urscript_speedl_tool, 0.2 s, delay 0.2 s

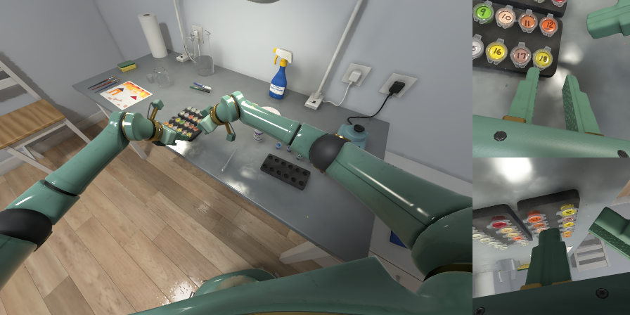R -144 432 472, -66 67 33, -47 -3 -88, 0. L -212 449 437, 38 74 55, 83 -1 -56, 26. Camera 501, 0 80 59, 100 0 0

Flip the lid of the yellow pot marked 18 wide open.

speedl(in_tool([0.000, 0.000, 0.000, 0.00, 0.00, 0.00]), a=5) # right
rq_move(254) # right
speedl(in_tool([0.000, 0.000, 0.000, 0.00, 0.00, 0.00]), a=5) # left
rq_move(194) # left
